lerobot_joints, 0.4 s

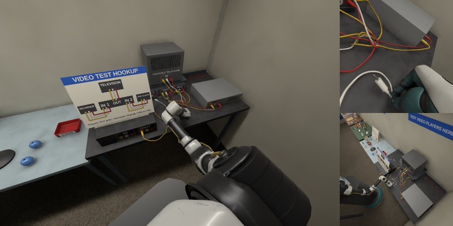R joints 15 20 83 -18 -92 94, 449 -481 21, 14 -2 -99, -12 -99 0, 0, tips 16 41 126, 17 55 127, 6 45 64, -10 43 56, -22 42 51. Torso joints 367. Base. Head -38 45. Camera 67 -55 669, 53 -43 -73, -62 -79 1
{"j1.pos": 15.5, "j2.pos": 20.5, "j3.pos": 83.0, "j4.pos": -17.7, "j5.pos": -91.8, "j6.pos": 93.8, "grip.pos": 0, "thumb_x.pos": 15.6, "thumb_y.pos": 41.4, "thumb_z.pos": 125.6, "index_x.pos": 17.2, "index_y.pos": 55.4, "index_z.pos": 126.8, "middle_x.pos": 6.5, "middle_y.pos": 44.9, "middle_z.pos": 63.9, "ring_x.pos": -10.5, "ring_y.pos": 42.7, "ring_z.pos": 56.2, "little_x.pos": -21.8, "little_y.pos": 41.7, "little_z.pos": 51.2, "t1.pos": 366.9, "forward.pos": 0.0, "left.pos": 0.0, "turn_left.pos": 0.0, "pan.pos": -38.2, "tilt.pos": 45.2}

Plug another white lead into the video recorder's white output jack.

{"j1.pos": 15.3, "j2.pos": 20.7, "j3.pos": 83.2, "j4.pos": -17.5, "j5.pos": -91.8, "j6.pos": 93.8, "grip.pos": 1, "thumb_x.pos": 15.7, "thumb_y.pos": 53.7, "thumb_z.pos": 121.5, "index_x.pos": 19.0, "index_y.pos": 40.2, "index_z.pos": 121.6, "middle_x.pos": 6.5, "middle_y.pos": 44.8, "middle_z.pos": 63.9, "ring_x.pos": -10.2, "ring_y.pos": 42.3, "ring_z.pos": 56.1, "little_x.pos": -21.1, "little_y.pos": 40.8, "little_z.pos": 51.9, "t1.pos": 366.9, "forward.pos": -0.1, "left.pos": 0.1, "turn_left.pos": 0.0, "pan.pos": -38.2, "tilt.pos": 45.3}
